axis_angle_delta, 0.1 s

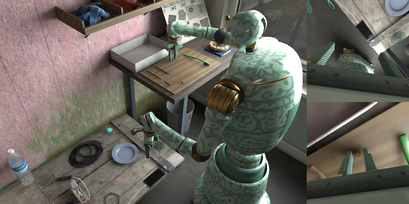R 654 -258 848, -1 -1 -100, -40 -92 1, 27. L 422 292 630, 0 0 -100, 47 -88 0, 110. Base. Camera -139 991 1746, 46 -60 -66, -80 -61 0

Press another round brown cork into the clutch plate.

right position: 0.0 0.0 -0.1; gripper: 0.7
left position: 0.0 0.0 0.0
base: 0.0 0.0 0.0
